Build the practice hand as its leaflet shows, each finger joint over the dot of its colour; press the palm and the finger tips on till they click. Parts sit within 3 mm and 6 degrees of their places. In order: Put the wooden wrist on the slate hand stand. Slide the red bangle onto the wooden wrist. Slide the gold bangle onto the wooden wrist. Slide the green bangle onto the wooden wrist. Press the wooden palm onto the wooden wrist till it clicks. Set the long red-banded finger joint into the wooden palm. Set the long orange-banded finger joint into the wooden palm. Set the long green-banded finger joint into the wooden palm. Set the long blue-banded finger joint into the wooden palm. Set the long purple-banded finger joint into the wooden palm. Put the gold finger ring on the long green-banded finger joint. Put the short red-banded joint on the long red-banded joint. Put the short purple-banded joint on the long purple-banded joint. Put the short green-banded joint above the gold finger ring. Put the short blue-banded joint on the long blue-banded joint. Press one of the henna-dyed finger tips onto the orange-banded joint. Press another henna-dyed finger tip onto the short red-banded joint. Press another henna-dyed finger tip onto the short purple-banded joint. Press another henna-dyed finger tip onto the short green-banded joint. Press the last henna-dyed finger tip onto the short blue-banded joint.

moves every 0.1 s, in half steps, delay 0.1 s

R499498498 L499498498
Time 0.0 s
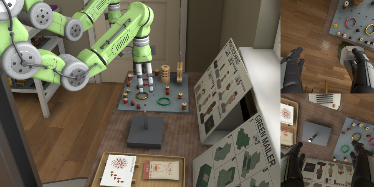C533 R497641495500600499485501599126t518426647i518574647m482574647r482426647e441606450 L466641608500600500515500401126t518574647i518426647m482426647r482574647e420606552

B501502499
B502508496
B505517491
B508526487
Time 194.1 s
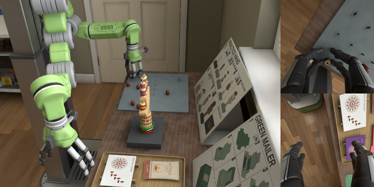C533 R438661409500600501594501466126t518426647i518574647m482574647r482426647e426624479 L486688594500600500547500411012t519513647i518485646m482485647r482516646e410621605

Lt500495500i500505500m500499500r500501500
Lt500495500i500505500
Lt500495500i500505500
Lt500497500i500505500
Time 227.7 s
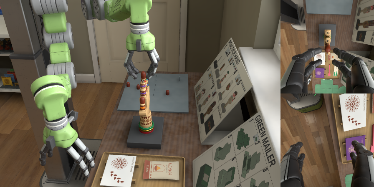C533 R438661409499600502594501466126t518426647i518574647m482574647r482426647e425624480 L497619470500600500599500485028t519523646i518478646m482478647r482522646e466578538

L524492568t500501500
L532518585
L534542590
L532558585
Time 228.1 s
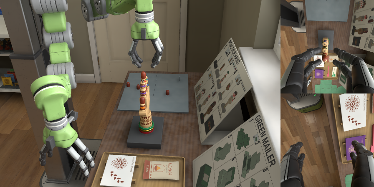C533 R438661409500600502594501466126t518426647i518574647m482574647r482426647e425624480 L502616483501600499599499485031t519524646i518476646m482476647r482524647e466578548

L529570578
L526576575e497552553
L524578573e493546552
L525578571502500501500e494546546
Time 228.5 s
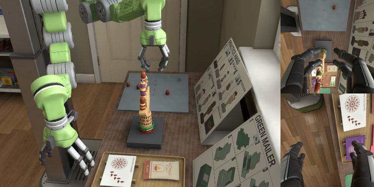C533 R438661409500600502594501466126t518426647i518574647m482574647r482426647e425624479 L509630500500600499599499485031t519524646i518476647m482476647r482524647e465590561

L525580571e495548544
L525580569
L524578568
L523576570
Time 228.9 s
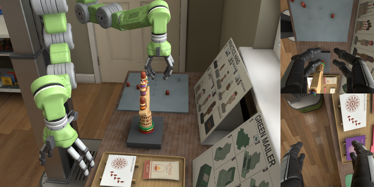C533 R438661409499600501594501466126t518426647i518574647m482574647r482426647e425625479 L515648515500600500599500485031t519524646i518476647m482476647r482524647e464601571

L523576570
L524576568
L523570562
L521562555
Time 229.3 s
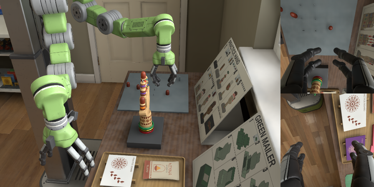C533 R438661409499600501594501466126t518426647i518574647m482574647r482426647e426625479 L521665530500600500599500485031t519524646i518476647m482476647r482524647e462611579

L515552547
L511540538
L507528527
L506518518
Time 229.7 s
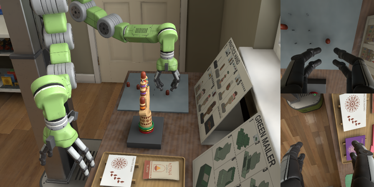C533 R438661409499600501594501466126t518426647i518574647m482574647r482426647e426625479 L525677540500600500599500485031t519524646i518476647m482476647r482524647e461616584

L503508511
hold
hold
hold
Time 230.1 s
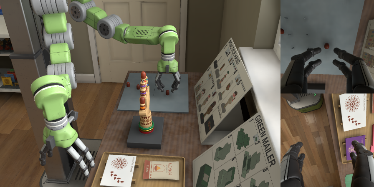C533 R438661409499600501594501466126t518426647i518574647m482574647r482426647e426625479 L525679543500600500599500485031t519524646i518476647m482476647r482524647e461617585

hold
hold
L498498499
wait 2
L499500502m500501500
L499510504t500499500i500502499m500503499r500498499
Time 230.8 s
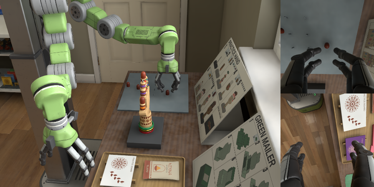C533 R438661409499600501594501466126t518426647i518574647m482574647r482426647e426625479 L525679542500600500599500485031t519524646i518476647m482476647r482524647e461617585

L498520506t500495499i500508498m500508498r500492498
L499528504t499500500i500501500m500501500r500499500
L499532504t500497499i500505499m500505499r500495499
L498524501t500501501i500497501m500497501r500503501
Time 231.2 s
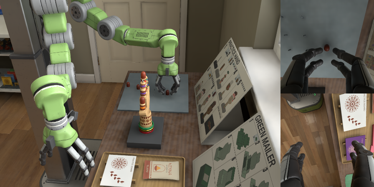C533 R438661409499600501594501466126t518426647i518574647m482574647r482426647e426625479 L526684543500600501599500485025t518522646i518480646m482481646r482520646e461618585

L498514501
Li500497501
hold
hold
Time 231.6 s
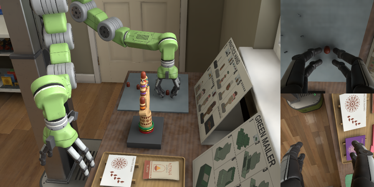C533 R438661409499600501594501466126t518426647i518574647m482574647r482426647e426625479 L525687543500600500599500485028t519522647i518478646m482479646r482522646e461620585

L499500502t500497500i500502500m500502500r500498500
Lt500495500i500504500m500504500r500496500
Lt500495500i500504500m500504500r500496500
Lt500495500i500504500m500504500r500496500
Lt500495500i500504500m500504500r500496500
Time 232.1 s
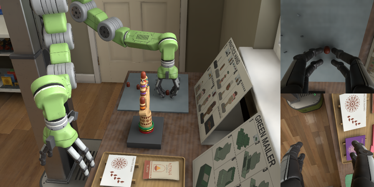C533 R438661409499600501594501466126t518426647i518574647m482574647r482426647e426625479 L525687543500600500599500485019t519517647i518482646m482482646r482518646e461620585

Lt500495500i500504500m500504500r500496500
Lt500497500i500505500m500504500r500496500
Lt500500499i500499500m500504500r500496500
Lm500505500r500496500
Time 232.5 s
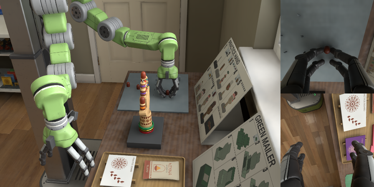C533 R438661409499600501594501466126t518426647i518574647m482574647r482426647e426625479 L525687543500600500599500485014t519514647i518484647m482486646r482514646e461620585

Lm500505500r500496500
Lm500505500r500496500
Li500501500m500505500r500496500
Lt500501500m500505500r500495500
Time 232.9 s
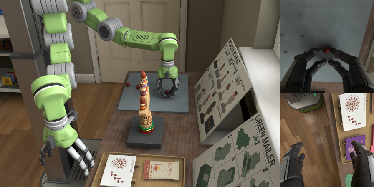C533 R438661409499600501594501466126t518426647i518574647m482574647r482426647e426625479 L525687543500600500599500485016t519515646i518482647m482492647r482509646e461620585

Lr500495500
Lt500497499i500505498m500504498r500496498
Lt500493498i500510496m500509495r500491495
Lt500492498i500511496m500510495r500491495
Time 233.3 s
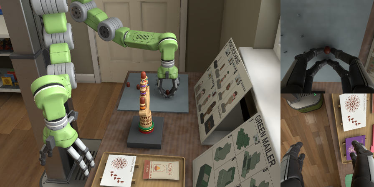C533 R438661409499600501594501466126t518426647i518574647m482574647r482426647e426625479 L525687543500600500599500485015t519515646i518483647m482494647r482507647e461620585

L499496502
L499490502
L498480501
L495462495
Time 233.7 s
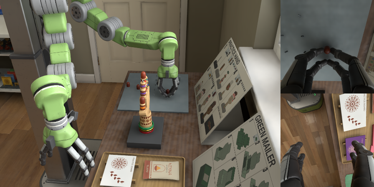C533 R438661409499600501594501466126t518426647i518574647m482574647r482426647e426625479 L526686543500600500599500485013t519513646i518485646m482495646r482506646e461620585

L493444486
L487430470
L481422454
L476416440
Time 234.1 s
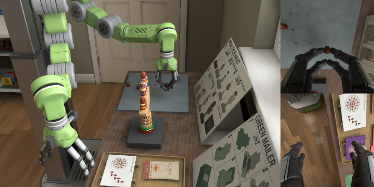C533 R438661409499600501594501466126t518426647i518574647m482574647r482426647e426625479 L524673538501600500599499485012t519513646i518485646m482495646r482506646e461616584

L474414433
L475414431
L475416431
L473418431
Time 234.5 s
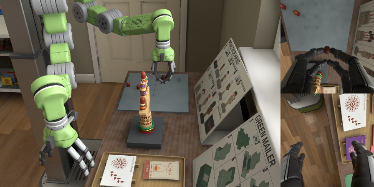C533 R438661409499600501594501466126t518426647i518574647m482574647r482426647e426625479 L519657525501600500599499485012t519513646i518485646m482495646r482506646e463608576

L471416428
L471416428
L473416429
L471418428
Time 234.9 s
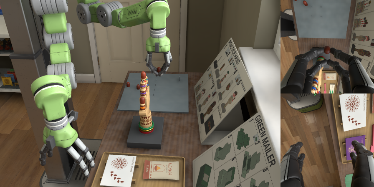C533 R438661409499600501594501466126t518426647i518574647m482574647r482426647e426625479 L512637507500600501599500485012t519513646i518485646m482495646r482506646e465596566

L472420426
L472422425
L469428422t500493497i500509498
L464440416
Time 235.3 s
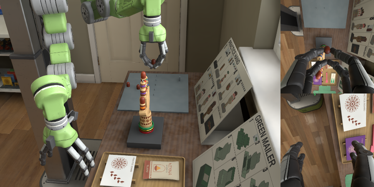C533 R438661409499600501594501466126t518426647i518574647m482574647r482426647e425625479 L507620490500600501599500485012t519513646i518485646m482495646r482506646e467582553

L461456411
L463478414
L468500424
L477524446
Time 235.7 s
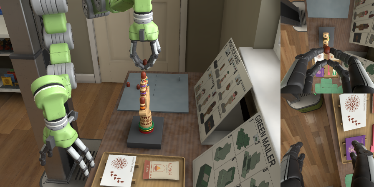C533 R438661409499600501594501466126t518426647i518574647m482574647r482426647e426625479 L500613473500600502599500485012t519513646i518484647m482495646r482506646e467572538

L485538469
L494532490
L499516502
L499506504
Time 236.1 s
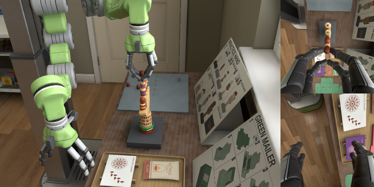C533 R438661409499600501594501466126t518426647i518574647m482574647r482426647e426625480 L496619464500600501599500485012t519513646i518484647m482495646r482506646e466575532

hold
hold
hold
hold
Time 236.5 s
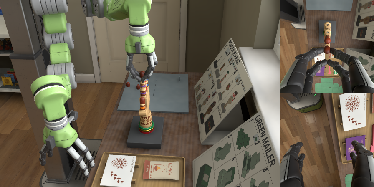C533 R438661409499600501594501466126t518426647i518574647m482574647r482426647e425625480 L496619464500600500599500485012t519513646i518484647m482495646r482506646e466576533

hold
hold
L498498506
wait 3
L499506504499500502500
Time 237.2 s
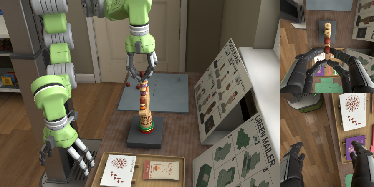C533 R438661409499600501594501466126t518426647i518574647m482574647r482426647e425625480 L497619465500600500599500485012t519513646i518484647m482495646r482506646e466576533

L499512502499500504500
L499512504
L497508503
L497506503500500500500
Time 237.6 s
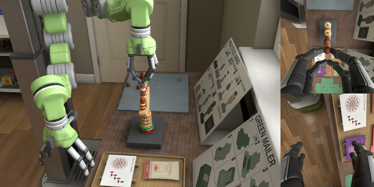C533 R438661409499600501594501466126t518426647i518574647m482574647r482426647e425625480 L497621464498600500599502485012t519513646i518484647m482495646r482506646e467578533

L497506503
hold
hold
hold
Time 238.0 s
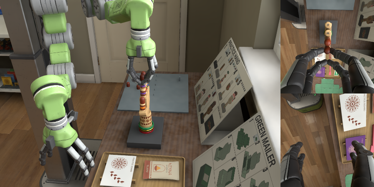C533 R438661409500600501594501466126t518426647i518574647m482574647r482426647e425625480 L496623465498600500599502485010t519511645i518485647m482495646r482506646e467578533

Li500511495m500511495r500489495
L501502504t500491496i500517492m500516491r500484492
Lt500490496i500518492m500517491
L499504504t500489495m500517491r500483491
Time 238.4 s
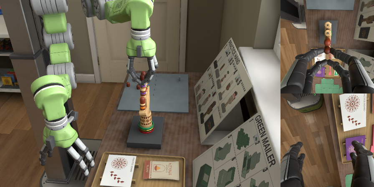C533 R438661409499600501594501466126t518426647i518574647m482574647r482426647e426625479 L497623465498600500599502485011t519512646i518485646m482495646r482506646e467578533

L499508504
L499512504
L499514504
L499516504
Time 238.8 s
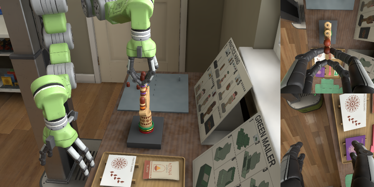C533 R438661409500600501594501466126t518426647i518574647m482574647r482426647e426625479 L497623465498600500599502485011t519512646i518485646m482495646r482506646e467579533

L499516504
L499514504
Lt500492497
hold
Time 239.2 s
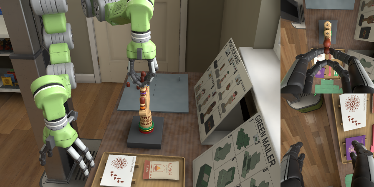C533 R438661409500600501594501466126t518426647i518574647m482574647r482426647e426625479 L497625465499600500599501486005t519509644i518488645m482496646r482505645e467580533

Lr500485493
hold
hold
L499498502
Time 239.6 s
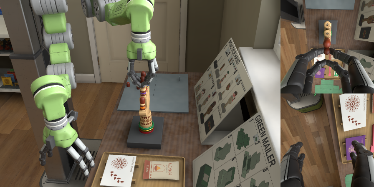C533 R438661409500600501594501466126t518426647i518574647m482574647r482426647e426625479 L497625465499600500599501486006t519510644i518487645m482494647r482503644e467580533

hold
Lm500519490
hold
hold
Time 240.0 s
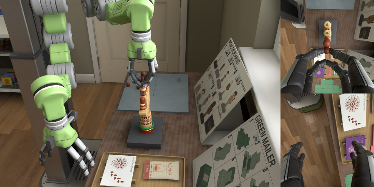C533 R438661409499600501594501466126t518426647i518574647m482574647r482426647e426625479 L497624464498600500599502486005t519509644i518487645m482494647r482502644e467580533

L499506504
Lt500495498i500511496m500513493r500493496
Lt500500501i500503499m500501498r500503500
Lt500504501i500497501m500493500r500508502
Lt500507501i500494501m500490500r500511502
Lt500512501i500489501m500486500r500515501
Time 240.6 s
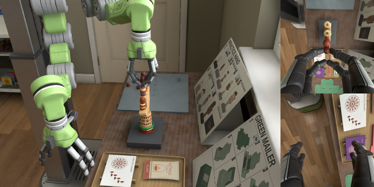C533 R438661409499600501594501466126t518426647i518574647m482574647r482426647e426625479 L497624465498600500599502486012t519512645i518484646m482491646r482507645e467579533

Lt500509501i500492501m500489500r500512501
Lt500505501i500496501r500508501
Li500501500
L497496503
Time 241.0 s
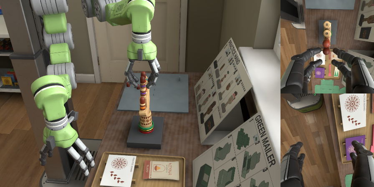C533 R438661409499600501594501466126t518426647i518574647m482574647r482426647e426625479 L497625465498600500599502486030t519522647i518476647m482478646r482521646e467580533

L497490503r500501500
L497482505
L496462507
L497448512t500502500i500498500m500498500r500502500
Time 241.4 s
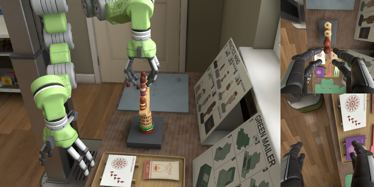C533 R438661409499600501594501466126t518426647i518574647m482574647r482426647e425625480 L497623465498600500599502485028t519522647i518478646m482478646r482522647e467579533

L491450533
L486466560r500502500
L484490585
L484512601
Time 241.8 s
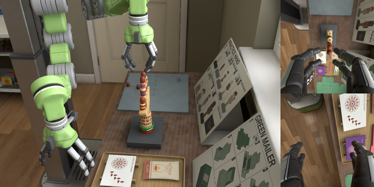C533 R438661409499600502594501466126t518426647i518574647m482574647r482426647e425625479 L495614473499600499599501485032t519524647i518476646m482476647r482524647e465575539

L485538604
L487558596
L489572588
L491576582
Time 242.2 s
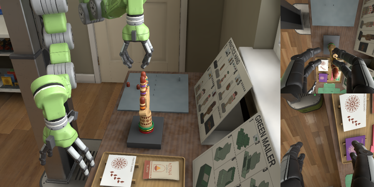C533 R438661409500600502594501466126t518426647i518574647m482574647r482426647e425625479 L492623494499600499599501486032t519524647i518476646m482476647r482524647e459585557

L490578584
L488574586
L484570591502500499500
L483568595
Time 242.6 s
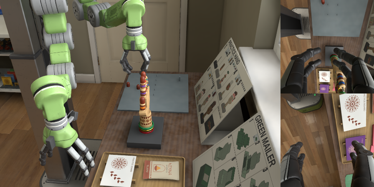C533 R438661409499600502594501466126t518426647i518574647m482574647r482426647e426625479 L490639512499600499599501485032t519524647i518476646m482476647r482524647e453599573

L483564595
L482560594
L482560594
L481560596
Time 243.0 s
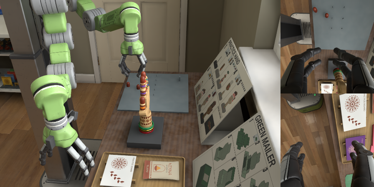C533 R438661409500600502594501466126t518426647i518574647m482574647r482426647e426625479 L487652532500600499599500485032t519524647i518476646m482476647r482524647e444609590

L481560598
L481560596
L481560596
L482558592502500499500
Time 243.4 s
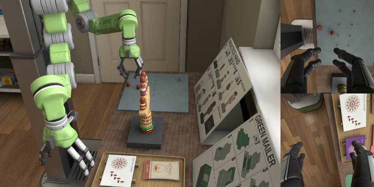C533 R438661409500600502594501466126t518426647i518574647m482574647r482426647e426625479 L483665553499600499599501485032t519524647i518476646m482476647r482524647e432616605

L482552584
L483546572
L487536559
L492528546
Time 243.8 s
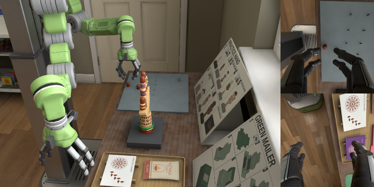C533 R438661409500600501594501466126t518426647i518574647m482574647r482426647e426625479 L480676570500600500599500485032t519524647i518476646m482476647r482524647e418618614

L496518532
L497510518
L497506510
hold
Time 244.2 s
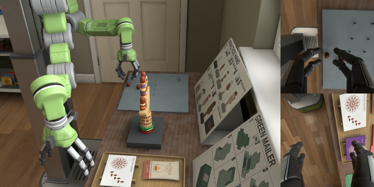C533 R438661409500600501594501466126t518426647i518574647m482574647r482426647e426625479 L479679575500600500599500485032t519524647i518476646m482476647r482524647e413618615

hold
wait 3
L502500499
Le504560499
hold
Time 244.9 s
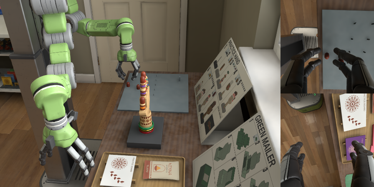C533 R438661409500600501594501466126t518426647i518574647m482574647r482426647e426625479 L479679575500600500599500485032t519524647i518476646m482476647r482524647e413619615

Le500558500
Le500558500
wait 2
L498512501t500498500i500502500m500502500r500498500
L497524503t500496499i500505499m500505499r500495499
Re500498500 L499530504t500498500i500502500m500502500r500498500e498524501
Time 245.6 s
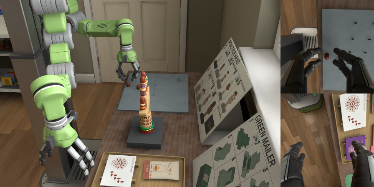C533 R438661409500600501594501466126t518426647i518574647m482574647r482426647e426625479 L479681575500600501599500485030t519523647i518477646m482477646r482523647e413619615

L499532502
L499524502
L499514502
hold
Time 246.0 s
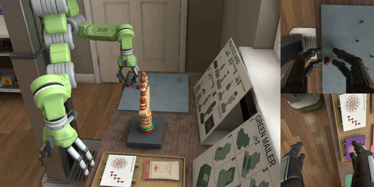C533 R438661409500600501594501466126t518426647i518574647m482574647r482426647e426624479 L479687576500600501599500485027t519522647i518478646m482479646r482521647e413623615

L500502500
hold
Lt500495500i500505500m500505500r500495500
hold
Lt500495500m500505500r500495500
